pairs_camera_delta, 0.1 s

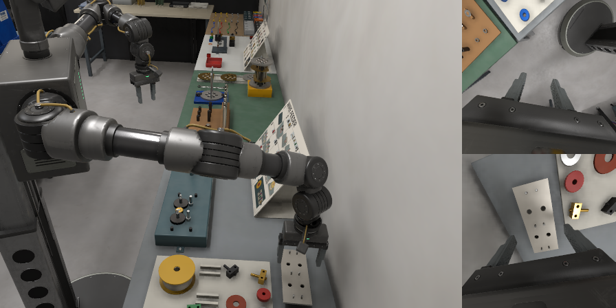R 187 290 978, -4 84 54, -100 -8 4, 96. L -359 -236 1516, -4 84 54, -77 32 -55, 50. Camera 1705, 4 -84 -54

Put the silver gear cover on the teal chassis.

R: position x=-2 y=+3 z=+2 | L: position x=+0 y=+0 z=+0
